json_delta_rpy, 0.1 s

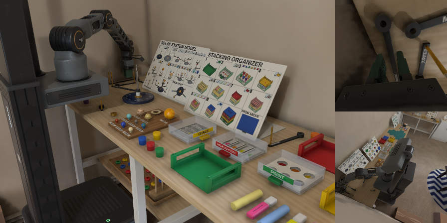R 531 377 800, 0 5 -100, -3 -100 -5, 26. Base. Camera -358 -1300 1285, 54 76 -37, 81 -59 -2

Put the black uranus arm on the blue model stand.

{"arm": {"position": {"x": -0.1, "y": 0.7, "z": -5.9}}}
